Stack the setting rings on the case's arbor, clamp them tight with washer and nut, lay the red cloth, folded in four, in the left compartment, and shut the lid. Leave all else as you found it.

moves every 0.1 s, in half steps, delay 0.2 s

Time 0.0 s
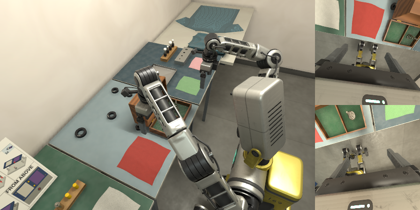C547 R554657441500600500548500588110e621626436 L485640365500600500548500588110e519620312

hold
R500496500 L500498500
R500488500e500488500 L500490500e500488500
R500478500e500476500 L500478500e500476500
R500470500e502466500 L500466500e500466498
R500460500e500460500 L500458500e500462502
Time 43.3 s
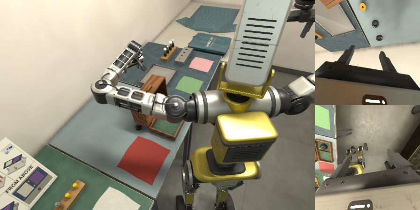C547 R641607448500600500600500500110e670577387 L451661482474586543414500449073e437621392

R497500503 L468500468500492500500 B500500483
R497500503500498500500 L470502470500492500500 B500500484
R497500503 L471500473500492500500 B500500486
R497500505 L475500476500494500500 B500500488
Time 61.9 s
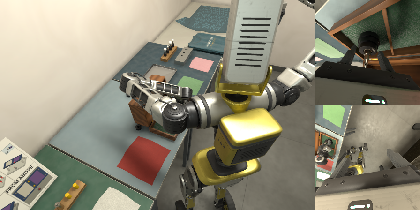C547 R618607464500600500597500524110e660574410 L515708447479586546409500459064e460633416

L498416498e489446487
L496408499e489440485
L496408501498500500500e488442481
L491410504e482444473
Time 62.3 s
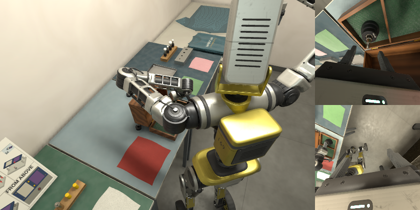C547 R618607464500600500597500524110e660575410 L515692447479587546409500459064e458624415

L485414505498500500500
L471418512498500498500
L457428519497500497500
L439444525496500499500
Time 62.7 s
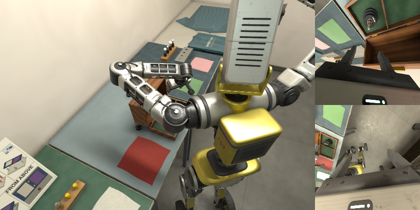C547 R618607464500600500597500524110e660575410 L512672448480587545409500459064e454612409

L427460532
L420474537498500500500
L417482538498500500500e473506455
L419490541498500500500
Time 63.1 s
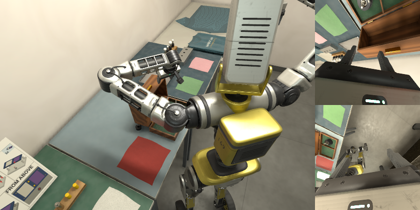C547 R618607464500600500597500524110e660575410 L498660454481589543409500459064e446610397

L418496543498500500500
L418502543498500500500
L420504543498502500500
L418508543498502500500
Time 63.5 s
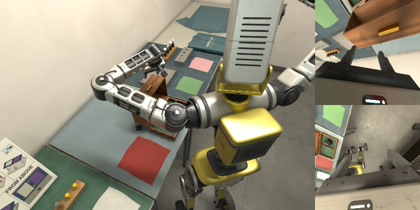C547 R618607464500600500597500524110e660574410 L479658463482590541409500459064e441612388

L418512545498500500500
L419514547498500500500
L423516548498502500500
L428520547498502500500
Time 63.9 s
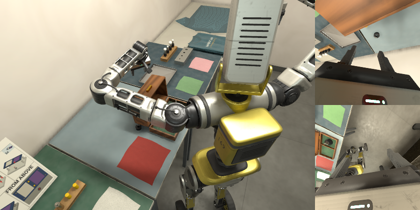C547 R618607464500600500597500524110e660574410 L461661473483591539408500460064e439616387

L432530544498502500500
L442548538498502500500e511512525
L455566533498502500500
L467578527498502500500
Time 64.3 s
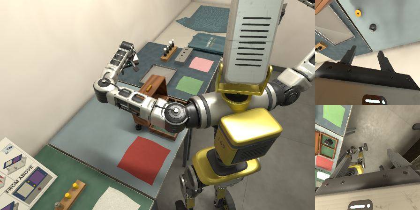C547 R618607464500600500597500524110e660574410 L447665482485592537408500462064e441618391

L478586524498502500500
L488590518498502500500
L493592511
L497592505
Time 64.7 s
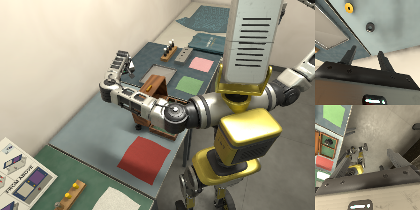C547 R618607464500600500597500524110e660575410 L438684488486593535407500463064e443624397

L499590504500500500500
L502570502
L502544500
L502520500
